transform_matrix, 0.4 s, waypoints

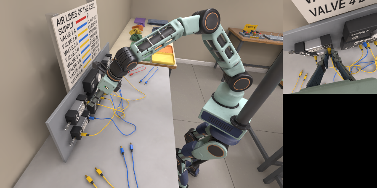R 491 557 201, 45 30 -84, 56 -83 1, 13. Base. Camera 3 850 692, 46 -63 -62, -76 -64 8
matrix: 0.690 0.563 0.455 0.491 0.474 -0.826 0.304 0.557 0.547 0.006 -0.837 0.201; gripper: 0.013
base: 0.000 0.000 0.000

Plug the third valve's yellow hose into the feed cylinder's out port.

matrix: 0.684 0.564 0.462 0.506 0.470 -0.825 0.313 0.565 0.558 0.003 -0.830 0.203; gripper: 0.000
